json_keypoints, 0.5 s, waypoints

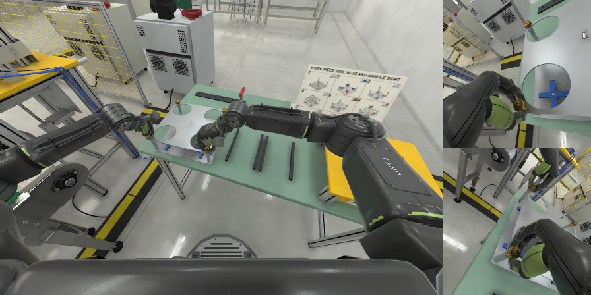R 477 57 104, -1 -1 -100, 35 94 -1, 17, tips 14 31 124, 24 64 125, 6 63 125, -10 41 64, -21 39 58. L 550 322 106, 0 0 -100, -98 -22 0, 17, tips 16 -32 124, 24 -64 125, 6 -64 125, -10 -40 64, -21 -39 58. Base. Head 0 52. Camera 99 2 592, 62 0 -79, 0 -100 0
{"right": {"points": [478.2, 57.8, 223.7, 470.4, 39.7, 103.9, 483.3, 74.7, 103.6], "thumb": [14.1, 31.5, 123.5], "index": [23.7, 64.3, 124.6], "middle": [6.3, 63.3, 124.7], "ring": [-9.5, 40.6, 64.0], "little": [-21.0, 39.2, 57.8]}, "left": {"points": [549.5, 321.3, 225.9, 532.1, 317.8, 105.8, 567.7, 325.6, 105.9], "thumb": [16.3, -32.4, 123.7], "index": [23.9, -63.8, 125.1], "middle": [6.1, -64.0, 125.1], "ring": [-9.9, -40.4, 64.0], "little": [-21.5, -39.5, 57.8]}, "base": [0.0, 0.0, 0.000], "head": [-0.001, 0.902]}

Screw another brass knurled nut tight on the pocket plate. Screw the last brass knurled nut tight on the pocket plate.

{"right": {"points": [477.2, 57.3, 225.8, 467.0, 54.8, 105.8, 486.5, 62.5, 105.8], "thumb": [17.4, 49.8, 117.7], "index": [21.7, 53.3, 121.6], "middle": [5.7, 53.5, 121.5], "ring": [-10.4, 40.5, 58.2], "little": [-20.5, 39.2, 53.2]}, "left": {"points": [549.3, 322.0, 225.9, 541.2, 328.3, 105.9, 558.5, 316.8, 105.9], "thumb": [16.3, -49.5, 117.4], "index": [22.4, -53.3, 121.7], "middle": [6.1, -54.7, 120.7], "ring": [-9.8, -40.3, 58.4], "little": [-20.8, -40.0, 53.7]}, "base": [0.1, -0.2, 0.000]}
